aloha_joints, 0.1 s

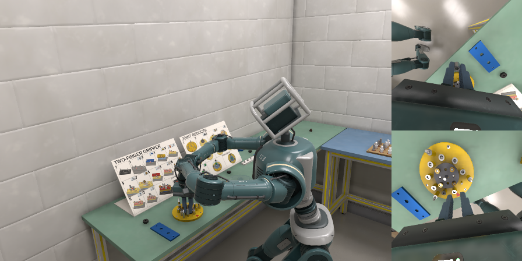R joints 86 10 -86 88 -94 94 123, 444 23 84, 0 0 -100, -72 -69 0, 19. L joints 112 42 -109 109 104 -82 -26, 432 170 129, 0 0 -100, 100 3 0, 13. Torso joints 317. Base. Camera 81 1265 861, 25 -92 -31, -97 -24 -6
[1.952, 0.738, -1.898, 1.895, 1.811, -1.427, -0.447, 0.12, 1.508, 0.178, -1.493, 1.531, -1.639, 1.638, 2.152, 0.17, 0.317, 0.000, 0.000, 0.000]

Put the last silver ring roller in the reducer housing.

[1.952, 0.737, -1.898, 1.895, 1.811, -1.427, -0.447, 0.00, 1.538, 0.283, -1.459, 1.652, -1.596, 1.680, 2.170, 0.17, 0.317, 0.000, 0.000, 0.000]
